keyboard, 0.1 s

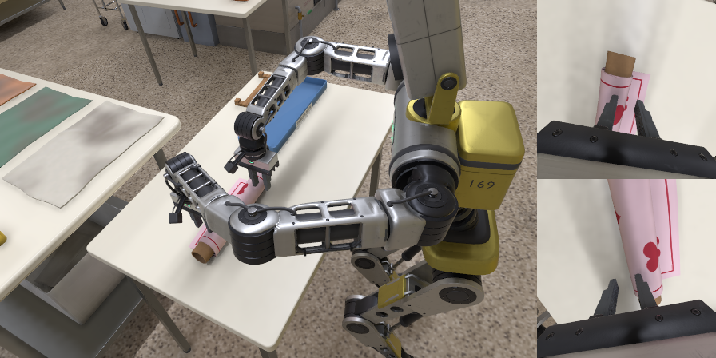R -121 787 755, 0 100 1, -86 0 51, 30. L -270 783 621, 0 100 0, -86 0 51, 30. Base. Camera 1668, -9 71 70, 99 13 0

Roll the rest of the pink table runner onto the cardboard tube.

L> r3
